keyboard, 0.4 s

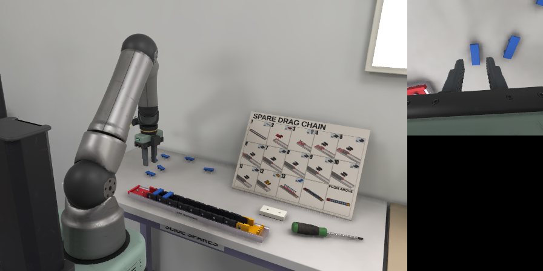R -200 542 1252, 0 100 0, 61 0 79, 34. Base. Camera 603, 1 32 95, 100 -2 0

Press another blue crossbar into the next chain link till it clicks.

> d2 f19 s1 x11
